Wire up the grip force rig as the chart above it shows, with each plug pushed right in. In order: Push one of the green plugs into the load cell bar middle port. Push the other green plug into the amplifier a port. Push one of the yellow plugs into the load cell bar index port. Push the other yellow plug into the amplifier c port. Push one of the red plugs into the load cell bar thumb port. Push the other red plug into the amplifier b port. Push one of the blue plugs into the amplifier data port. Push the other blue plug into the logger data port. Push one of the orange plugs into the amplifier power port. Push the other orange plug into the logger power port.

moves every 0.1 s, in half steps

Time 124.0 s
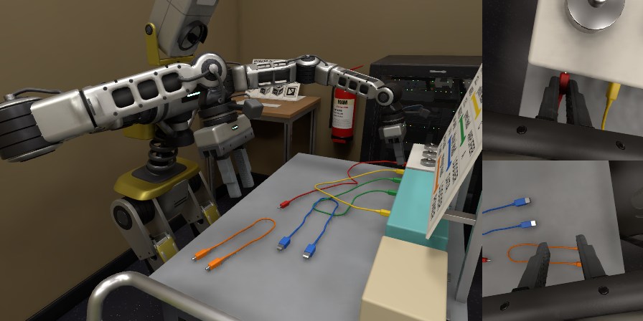C521 R498569389525596485448500414036e418532371 L622601492525596485449500414011e556534548

L507500496
hold
L508500498
L510500497
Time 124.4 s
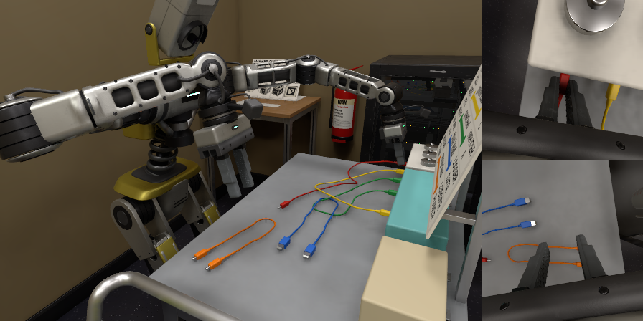C521 R498569389525596485448500414036e418532371 L622601492524596485449500414011e556534547

hold
L509498495
L510498494
hold
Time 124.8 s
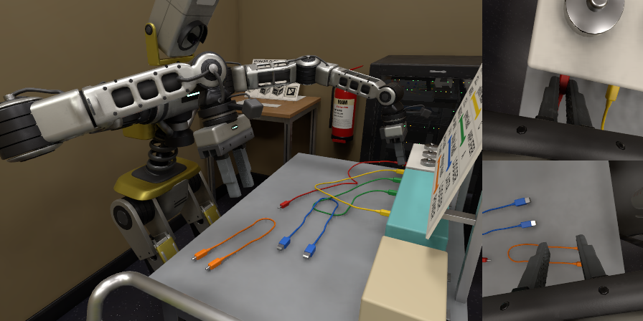C521 R498569389525596485448500414036e418532371 L623601492524596485449499414011e556534546

L512500493
hold
L511500495
hold
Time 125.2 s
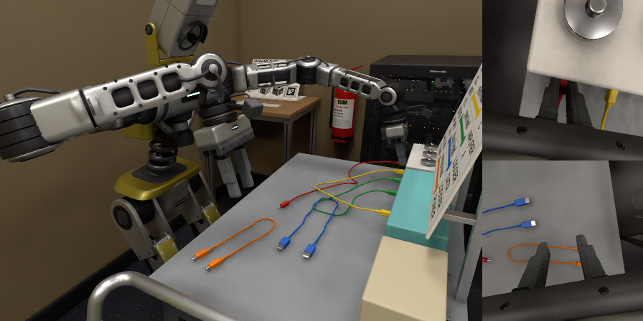C521 R498569389525596485448500414036e418532371 L623601491524596485449500414011e556534545

hold
hold
L505500497
L502500499
hold
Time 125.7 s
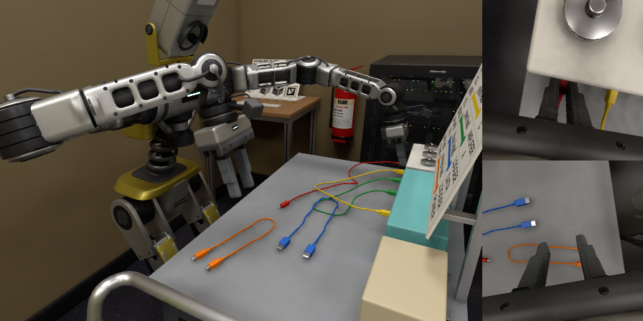C521 R498569389525596485448500414036e418532371 L623601491525596485449500414011e556534546

L500498500
L498498501
hold
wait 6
L497498502
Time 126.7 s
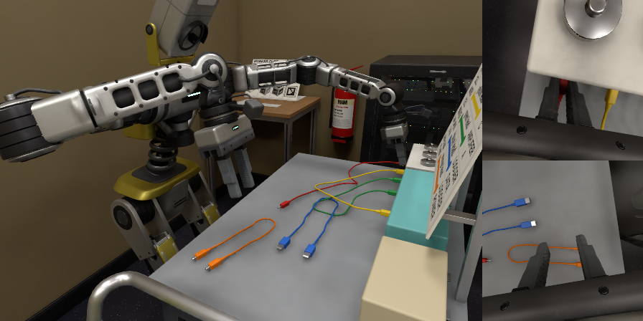C521 R498569389525596485448500414036e418532371 L623601491525595484449500414011e556534547

L497500502
hold
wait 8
L498500501501500502515
hold
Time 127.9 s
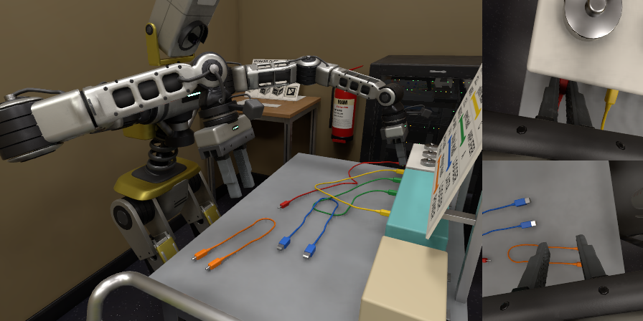C521 R498569389525596485448500414036e418532371 L623601491525595484449500414011e556534547

hold
hold
hold
hold
L497488502
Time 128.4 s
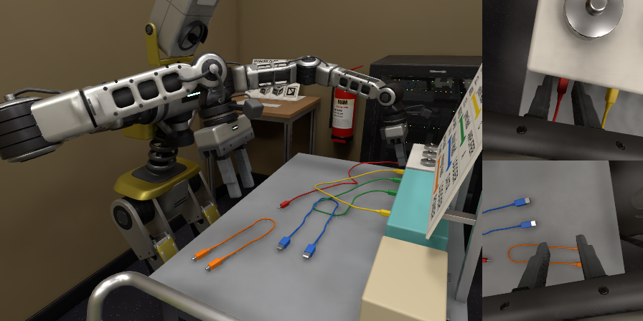C521 R498569389525596485448500414036e418532371 L623600491525596485449500414026e556534547

L492474502500500500505
L486460504
L479454504500504500497
L463462492500516500500e492472529
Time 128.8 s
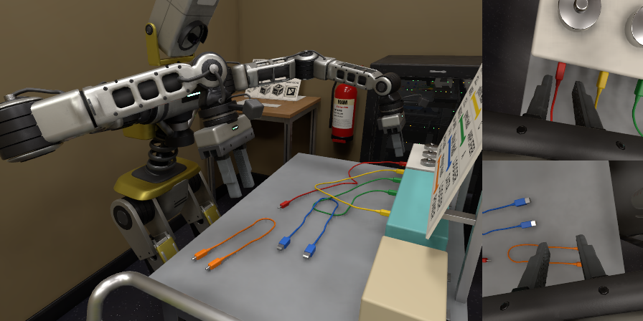C521 R498569389525596485448500414036e418532371 L619592492525595484447500415028e555530551

L445478482500526500500
L440492474500530500500
L441500472498532501500
L443502471498534501500
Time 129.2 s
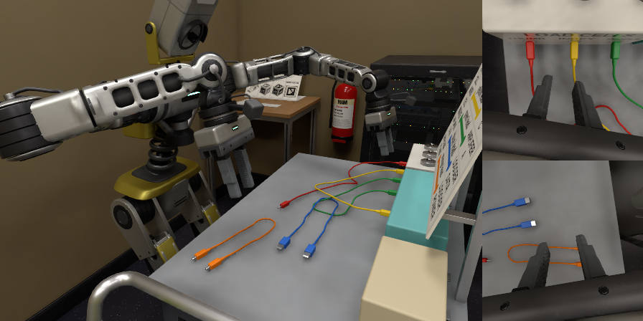C521 R498569389525596485448500414036e418532371 L606590486521595478428499430028e554527556

L443502471500534500500
L442502470500534500500
L440502471498532501500e497494507
L440504471498532501500
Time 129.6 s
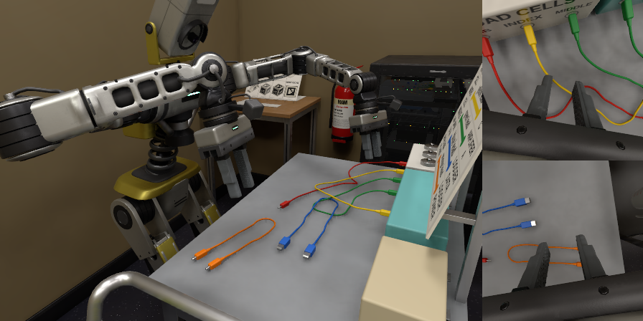C521 R498569389525596485448500414036e418532371 L593591480515595473413499450028e553527558

L441502468498534501500
L438504467498534501500
L439502469498532501500
L440502471500532500500
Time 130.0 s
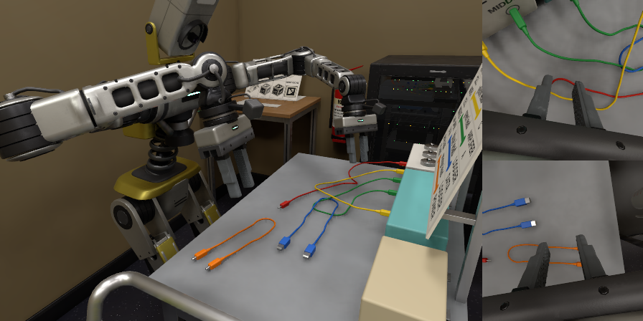C521 R498569389525596485448500414036e418532371 L580591473507595469404499473028e553527558

L443502471500534500500
L441504472498534501500e502496487
L438504472498532501500
L438504472497532499500
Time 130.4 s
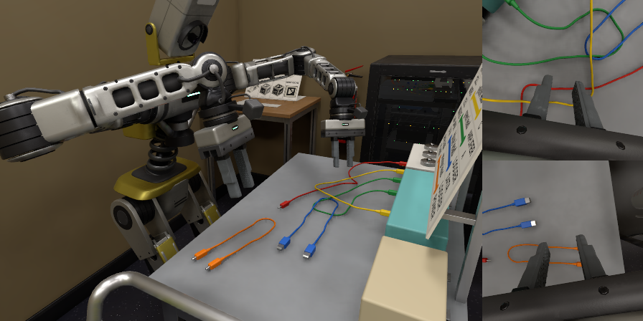C521 R498569389525596485448500414036e418532371 L567592467499595468400499498028e554527555

L441504472497534499500
L442502474500534500500
L441500472500532500500
L441502472498532501500
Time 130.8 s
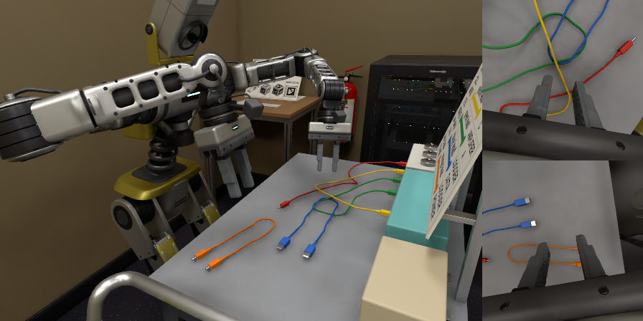C521 R498569389525596485448500414036e418532371 L554592461492594468403499524028e555528550

L440504474498532501500e503498470
L440504474498532501500
L437502473500534500500
L437502473500534500500
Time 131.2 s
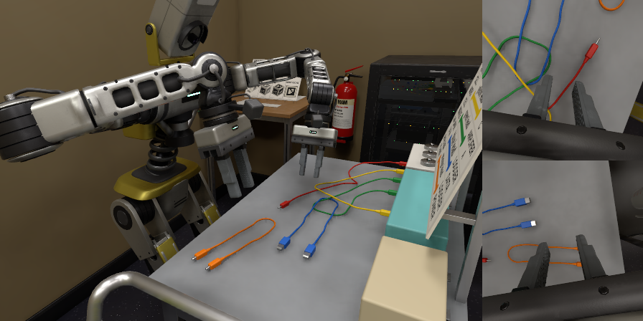C521 R498569389525596485448500414036e418532371 L540593455484594471412499547028e556528543

L438504472498532501500
L441504472498532501500
L445508475497532499500e497502457
L457526479499526498500
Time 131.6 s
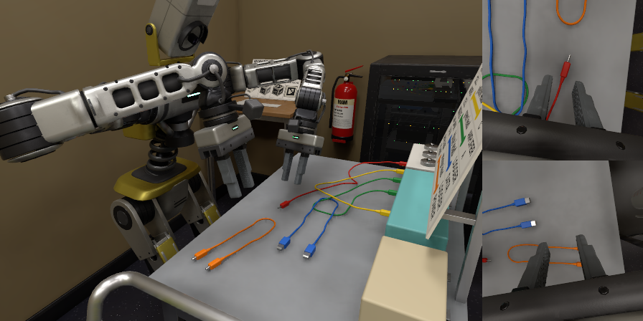C521 R498569389525596485448500414036e418532371 L528595449477594474426500567028e556529534

L470546485500518500500
L484552493
L496548498
L500538500
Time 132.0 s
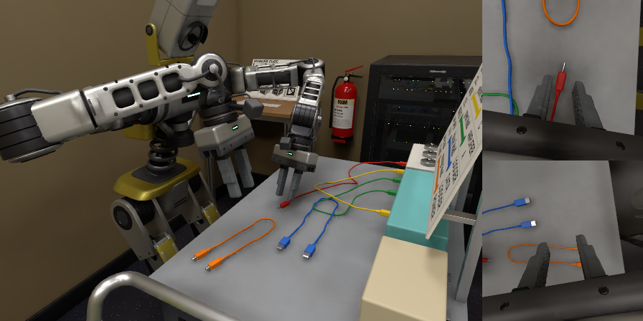C521 R498569389525596485448500414036e419532371 L525605448476594476430500571028e556535529

L500526500
L502512499
hold
L501500502
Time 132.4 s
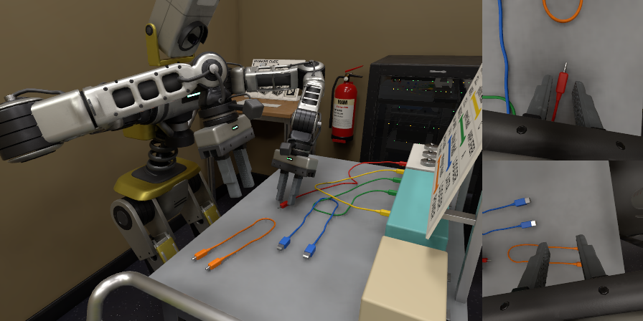C521 R498569389525596485448500414036e419532371 L525608448476594476429500571028e556537528

hold
L500500500
L500502500
L499504498
L499506498
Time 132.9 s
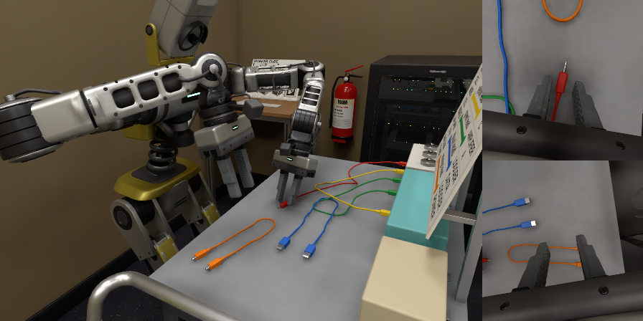C521 R498569389525596485448500414036e419532371 L525608448476594476429500571028e556537528

L501506497
L501506497
L499504498500502500500
hold
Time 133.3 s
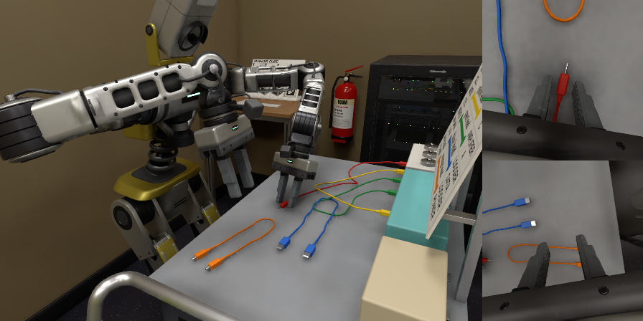C521 R498569389525596485448500414036e419532371 L525609447476594476430500571028e556538528

hold
L500500500500500500472
hold
hold
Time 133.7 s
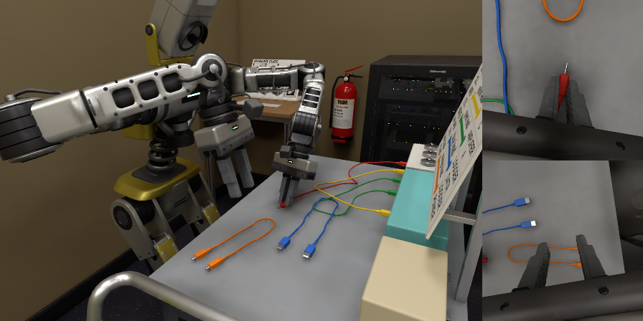C521 R498569389525596485448500414036e419532371 L525609447475594476430500571011e556538528

hold
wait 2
L500492500
L500482500e500484504
L500470500
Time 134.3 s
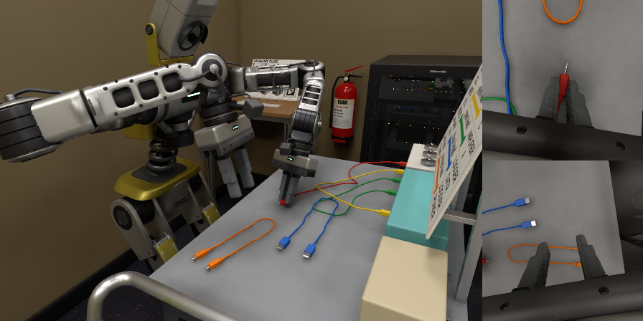C521 R498569389525596485448500414036e419532371 L525608447475594476430500571011e556536528

L502462499500498500500
L506456499500492500500
L512456500500484500500
L518466499500478500500
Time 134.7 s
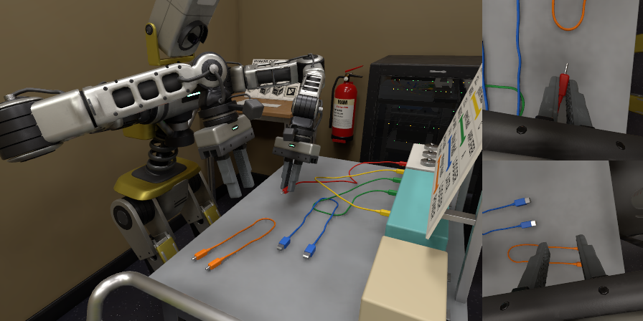C521 R498569389525596485448500414036e418532371 L527598447478594474424500565011e556532530

L521482496500472500500
L526490496500470500500e499482510
L528490500500470500500
L528488500500468500500
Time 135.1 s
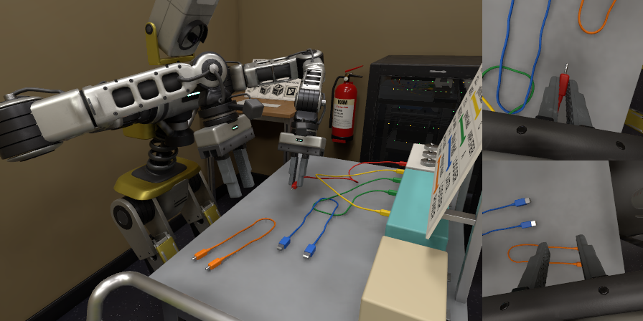C521 R498569389525596485448500414036e418532371 L533595447484594469411500546011e555528532

L527492498500468500500
L527492498500470500500
L527490498500470500500
L528490500500468500500
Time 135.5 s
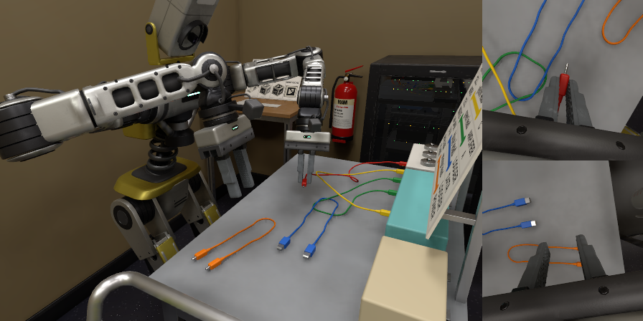C521 R498569389525596485448500414036e418532371 L538593446492594467403500524011e555526534

L526492501500468500500e496482505
L526492501500470500500
L524490502500470500500
L524488502500470500500
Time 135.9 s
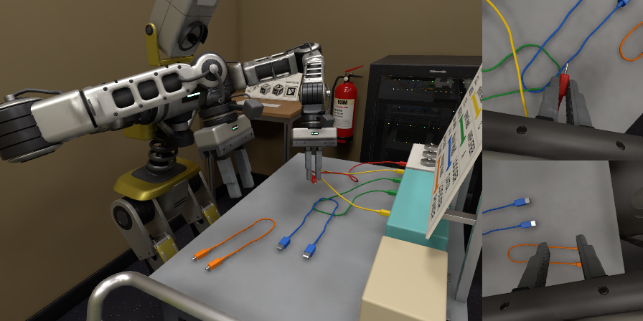C521 R498569389525596485448500414036e418532371 L544591446499594465400500501011e554523535

L524488502500470500500
L526488501500468500500
L528490500502468499500
L530498496502470499500
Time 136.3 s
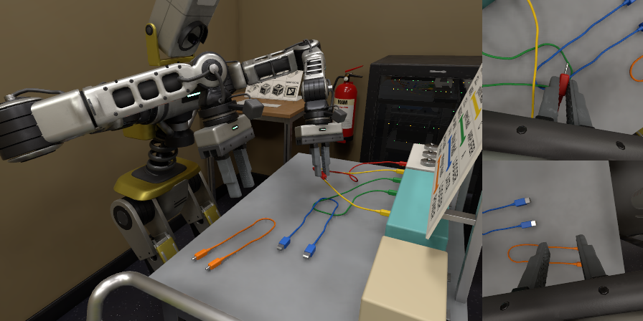C521 R498569389525596485448500414036e418532371 L550589446508594467403500477011e554521535

L534504491500470500500
L535508488500470500500e499494482
L537510487499470498500
L538510486499470498500
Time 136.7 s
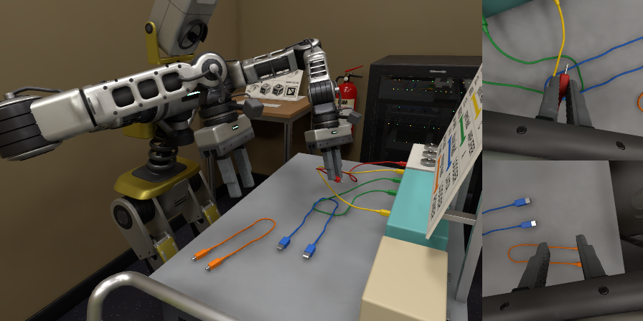C521 R498569389525596485448500414036e418532371 L558591444515594469410500455011e554520531

L538512486500468500500
L540512485500468500500
L540512485500470500500
L541512487500470500500
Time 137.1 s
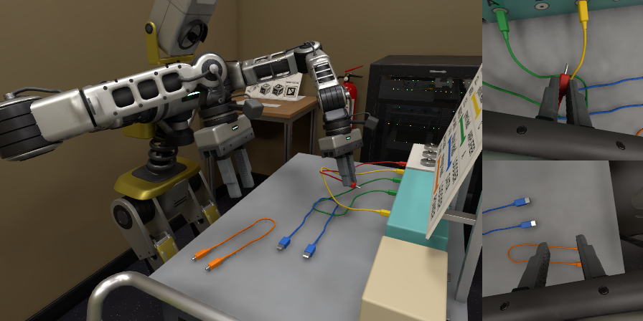C521 R498569389525596485448500414036e418532371 L567593441522594474423500436011e553522525

L539512488499470498500
L538512486499470498500e493504469
L538512486500470500500
L540514485500472500500
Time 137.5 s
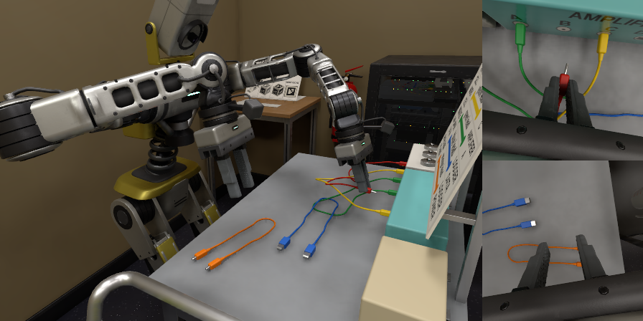C521 R498569389525596485448500414036e418532371 L575596438527594479440500420011e552524519

L540520485500476500500
L536520485499484498500
L527518486499492498500
L517514490
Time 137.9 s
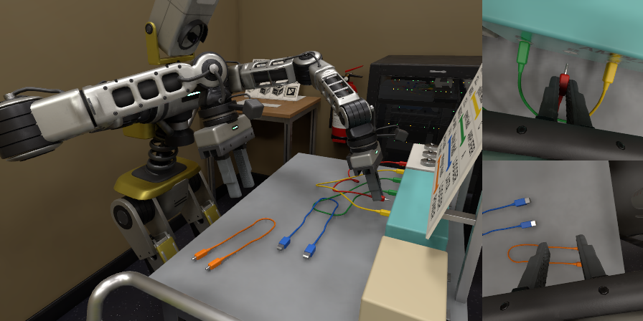C521 R498569389525596485448500414036e418532371 L582600435530594482449500414011e551529513

L510510494500500500500
L505504497
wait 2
L500500500
L502500499
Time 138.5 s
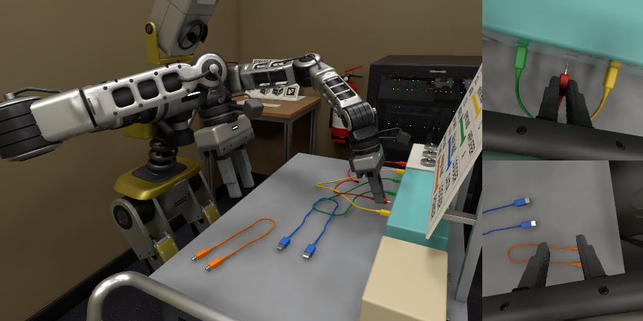C521 R498569389525596485448500414036e418532371 L583601434530594482449500414011e550530511

L502500496
L502500496
L503500498
L503500498
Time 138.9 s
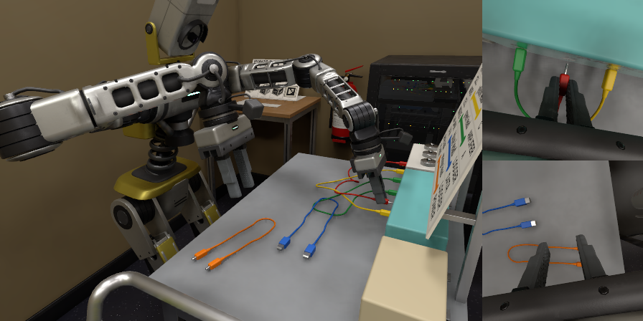C521 R498569389525596485448500414036e418532371 L584601434530594482449500414011e550530511

hold
L501500497
hold
hold
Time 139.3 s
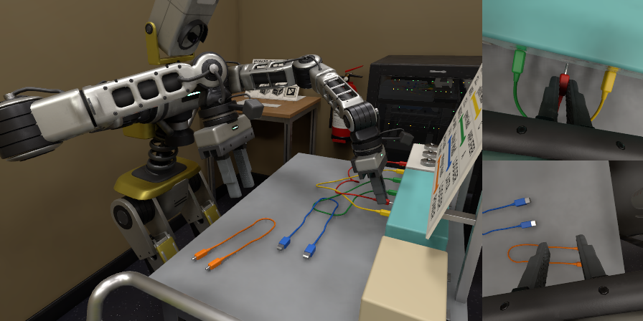C521 R498569389525596485448500414036e418532371 L584601433530594482449500414011e550531510

L500500500
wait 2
L501498502
L503498501
hold
L501500497
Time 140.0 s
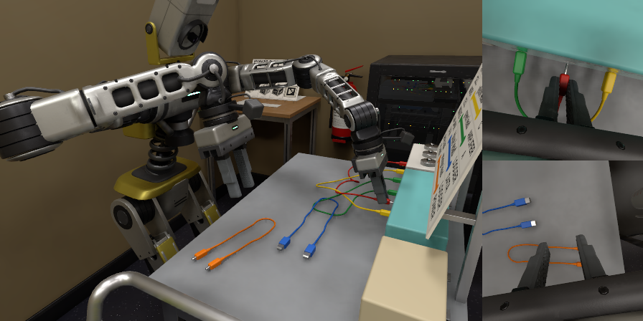C521 R498569389525596485448500414036e418532371 L584601433530594482449500414011e550531510

L502500496
hold
L502500499
L502500499
L502500496
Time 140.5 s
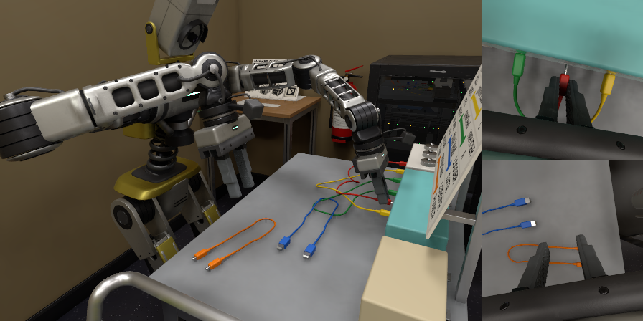C521 R498569389525596485448500414036e418532371 L585601433530594482449500414011e550531510

hold
L503500498
hold
L503500498
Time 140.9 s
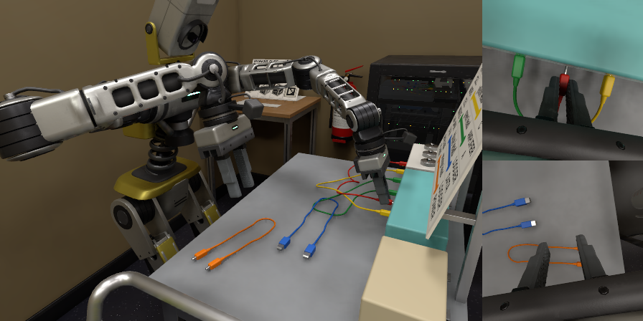C521 R498569389525596485448500414036e418532371 L585601432530594482449500414011e550532509

L505500497
hold
L505500497
hold
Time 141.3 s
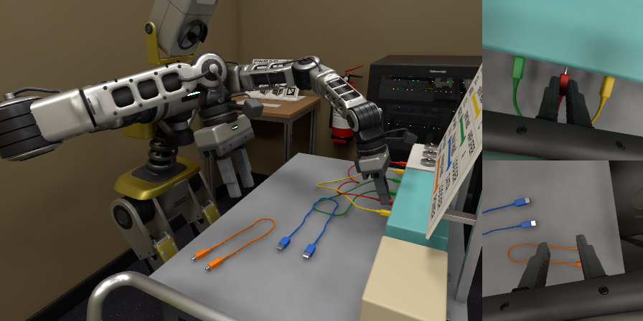C521 R498569389525596485448500414036e418532371 L586601432529594483449500414011e549532509

L505500497
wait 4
L503500498
hold
L505500497
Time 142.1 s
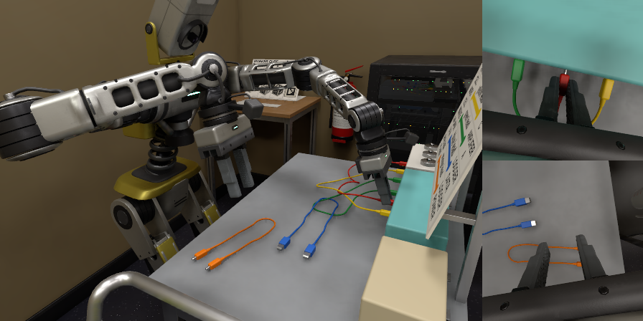C521 R498569389525596485448500414036e418532371 L586601432529594483449500414011e549532508

L508500498
L508500498
L508500498
L510500497
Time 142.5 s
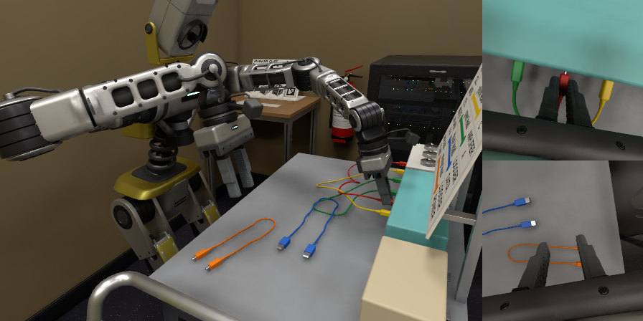C521 R498569389525596485448500414036e418532371 L587601432529594483449500414011e549532508

hold
L511500495
hold
L513500494
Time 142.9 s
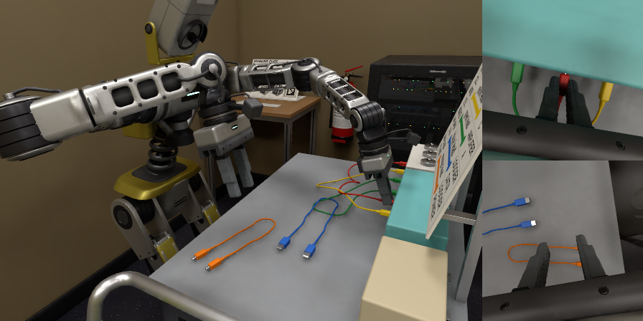C521 R498569389525596485448500414036e418532371 L587601432529594483449500414011e549533507

hold
L513500494
hold
hold
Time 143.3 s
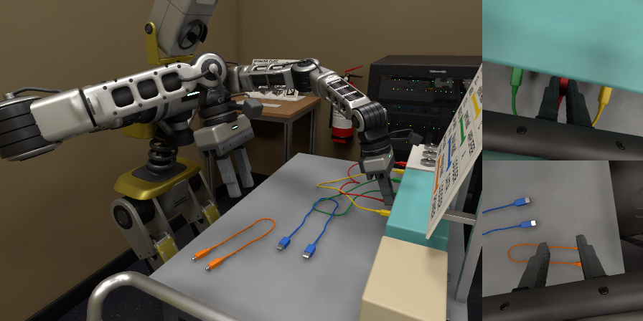C521 R498569389525596485448500414036e418532371 L588601431529594483449500414011e549533507

hold
L504500500
L503500501
L499500503
L497500502
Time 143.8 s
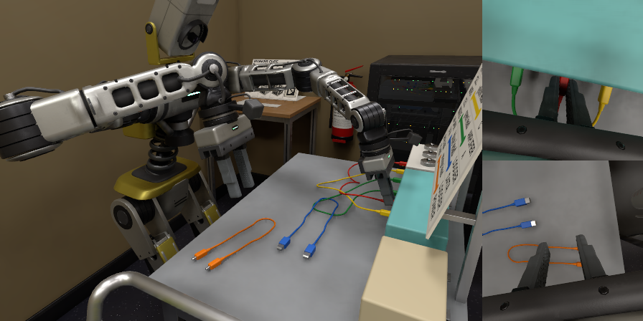C521 R498569389525596485448500414036e418532371 L588601431530594482449500414011e549533508

L495500503
hold
L496500505e499492498
hold
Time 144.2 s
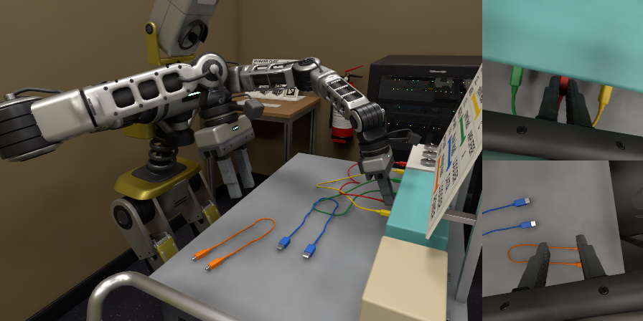C521 R498569388525596485448500414036e418532371 L588601431530594481449500414011e549532508

hold
hold
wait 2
L497500502501500502514
hold
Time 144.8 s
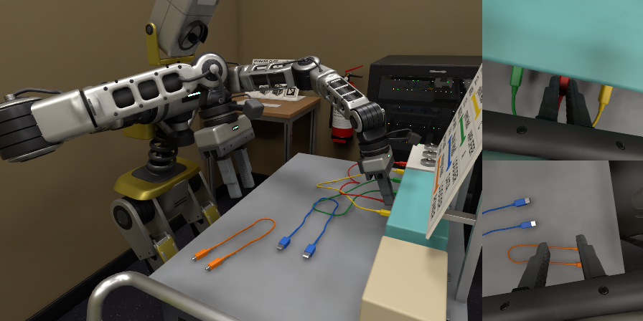C521 R498569389525596485448500414036e418532371 L588601431530594481449499414020e549532508

L499500503
L501500502
hold
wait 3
L499502498
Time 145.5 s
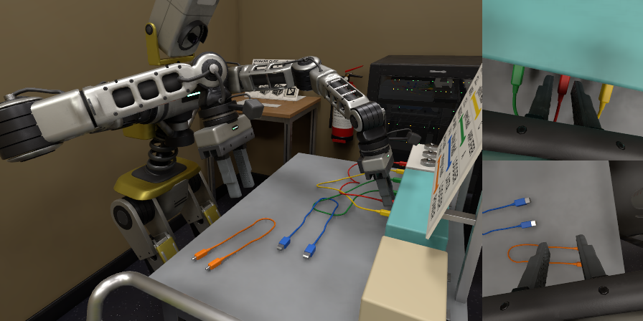C521 R498569389525596485448500414036e418532371 L587601431529594482449500414025e549532508

hold
hold
hold
R505504501500506500500 L497488502
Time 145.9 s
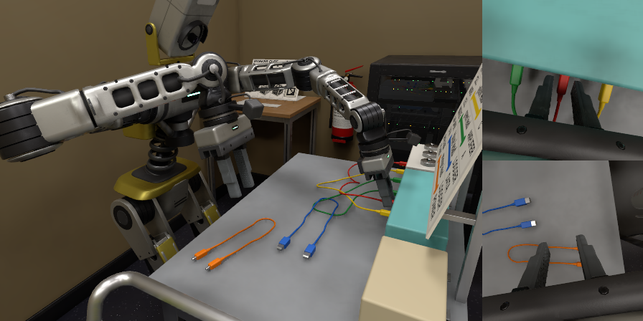C521 R498569389525596485448500415036e418532371 L587601431529594482449500414025e549532508

R510508501500512500500 L493476504
R515510502500518500500 L491462508
R519512505500524500503 L487454513
R522516505500530500500 L485454525
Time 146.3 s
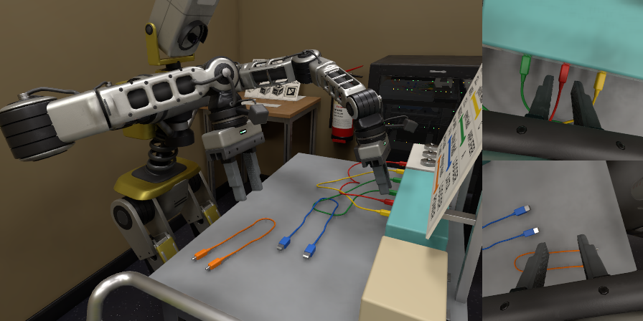C521 R502572389522596481435500424039e423532371 L585592434530594482448500414025e550527511

R524518504500532500496 L484458540501500502500
R525518506498534501500 L485468553
R526518508498534501500 L487476559e509468560
R527516507499532498500 L488482566503500501500
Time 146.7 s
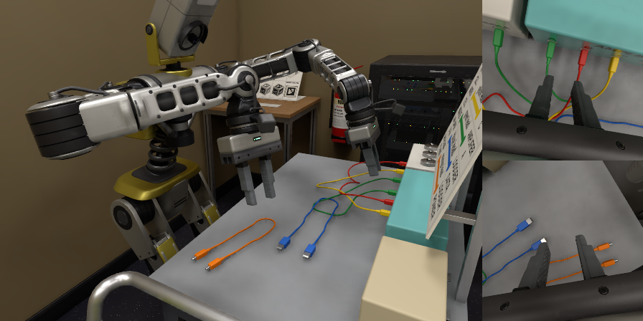C521 R507576391516596476418499443035e433532371 L582586445529594482449500414025e552520523

R525516503499532498500 L488484566
R525518503500532500500e542496507 L488484566502500503500
R526520505500532500503 L487482567
R525520506500534500500 L488482566
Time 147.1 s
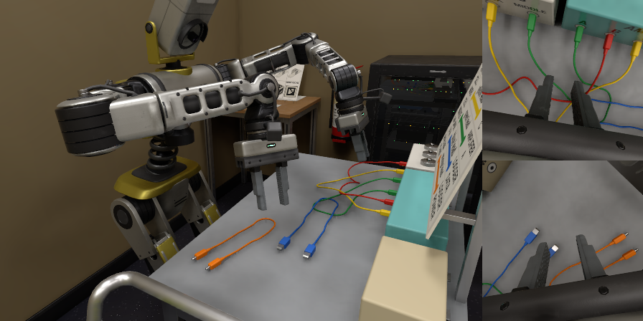C521 R513580392510595472406499465038e443531373 L579582460528594483449500414025e553516537

R523520507500534500500 L488484566
R523518507500532500496 L491484562502500503500
R524518509500532500495 L491484562
R523518507499532498500 L488482561
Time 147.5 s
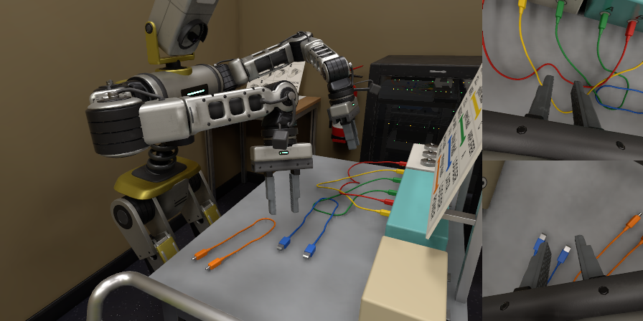C521 R518584393502596470401499490033e452533375 L576578474527595484449500414025e552515551

R523518507499532498500 L488480561
R525518506500532500500e536502518 L489482563503500501500e480496559
R525518506500534500500 L489484563
R525516506500534500500 L489482563502500503500
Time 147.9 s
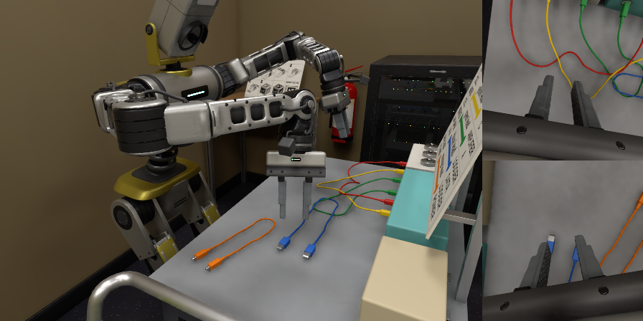C521 R523588394495595471401499515033e460534379 L574574488527595484448500414025e547515565

R524518509500532500500 L491482562
R525518511500532500500 L491484562
R524520509500532500503 L489486563
R524522509499532498500 L491488555501500502500
